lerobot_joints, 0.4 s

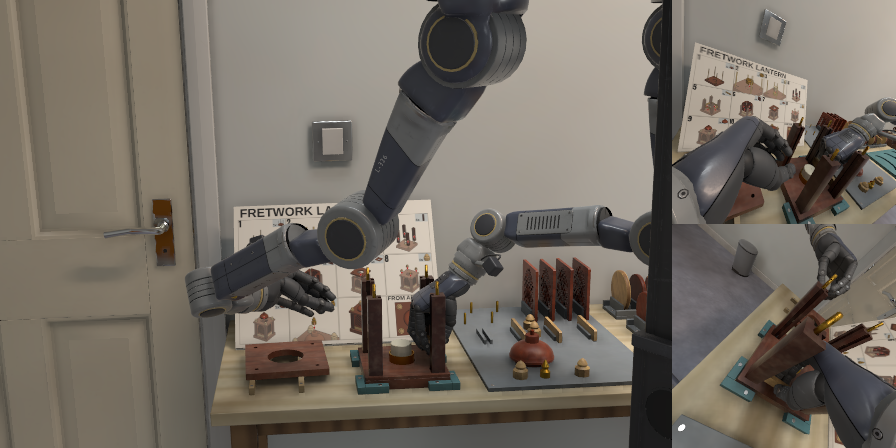R joints -10 7 -7 74 31 -56 -54, 425 -11 45, -1 0 -100, 49 87 -1, 1, tips 15 39 124, 24 56 125, 7 56 125, -10 43 56, -22 42 51. L joints 21 39 11 23 62 -94 -60, 502 167 146, -36 -80 -49, -83 51 -22, 11, tips 15 -34 124, 21 -60 126, 4 -60 125, -12 -60 122, -28 -62 109. Torso joints 771. Base. Camera -661 887 581, 82 -53 -21, -54 -84 -3
{"right_j1.pos": -10.5, "right_j2.pos": 6.8, "right_j3.pos": -7.4, "right_j4.pos": 73.8, "right_j5.pos": 30.6, "right_j6.pos": -55.8, "right_j7.pos": -54.4, "right_grip.pos": 1, "right_thumb_x.pos": 15.4, "right_thumb_y.pos": 39.5, "right_thumb_z.pos": 124.1, "right_index_x.pos": 24.2, "right_index_y.pos": 55.5, "right_index_z.pos": 125.4, "right_middle_x.pos": 7.0, "right_middle_y.pos": 55.8, "right_middle_z.pos": 124.8, "right_ring_x.pos": -10.0, "right_ring_y.pos": 43.1, "right_ring_z.pos": 55.5, "right_little_x.pos": -21.8, "right_little_y.pos": 41.6, "right_little_z.pos": 51.0, "left_j1.pos": 21.4, "left_j2.pos": 38.8, "left_j3.pos": 11.2, "left_j4.pos": 23.0, "left_j5.pos": 62.4, "left_j6.pos": -94.3, "left_j7.pos": -60.3, "left_grip.pos": 11, "left_thumb_x.pos": 15.1, "left_thumb_y.pos": -33.7, "left_thumb_z.pos": 124.3, "left_index_x.pos": 21.0, "left_index_y.pos": -59.7, "left_index_z.pos": 125.8, "left_middle_x.pos": 4.1, "left_middle_y.pos": -59.6, "left_middle_z.pos": 125.1, "left_ring_x.pos": -12.5, "left_ring_y.pos": -60.2, "left_ring_z.pos": 121.8, "left_little_x.pos": -27.8, "left_little_y.pos": -62.4, "left_little_z.pos": 109.4, "t1.pos": 770.9, "forward.pos": 0.0, "left.pos": 0.0, "turn_left.pos": 0.0}

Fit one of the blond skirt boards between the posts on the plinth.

{"right_j1.pos": -10.3, "right_j2.pos": 6.9, "right_j3.pos": -7.3, "right_j4.pos": 72.6, "right_j5.pos": 31.1, "right_j6.pos": -55.0, "right_j7.pos": -55.4, "right_grip.pos": 0, "right_thumb_x.pos": 15.5, "right_thumb_y.pos": 38.5, "right_thumb_z.pos": 124.1, "right_index_x.pos": 24.2, "right_index_y.pos": 54.6, "right_index_z.pos": 125.4, "right_middle_x.pos": 7.0, "right_middle_y.pos": 54.8, "right_middle_z.pos": 124.8, "right_ring_x.pos": -10.1, "right_ring_y.pos": 43.4, "right_ring_z.pos": 55.3, "right_little_x.pos": -21.4, "right_little_y.pos": 41.6, "right_little_z.pos": 50.9, "left_j1.pos": 21.4, "left_j2.pos": 38.8, "left_j3.pos": 11.2, "left_j4.pos": 23.0, "left_j5.pos": 62.4, "left_j6.pos": -94.3, "left_j7.pos": -60.2, "left_grip.pos": 11, "left_thumb_x.pos": 15.2, "left_thumb_y.pos": -33.8, "left_thumb_z.pos": 124.3, "left_index_x.pos": 21.0, "left_index_y.pos": -59.6, "left_index_z.pos": 125.8, "left_middle_x.pos": 4.1, "left_middle_y.pos": -59.2, "left_middle_z.pos": 125.6, "left_ring_x.pos": -12.5, "left_ring_y.pos": -60.2, "left_ring_z.pos": 121.8, "left_little_x.pos": -27.8, "left_little_y.pos": -62.4, "left_little_z.pos": 109.4, "t1.pos": 770.8, "forward.pos": -0.1, "left.pos": 0.0, "turn_left.pos": 0.0}
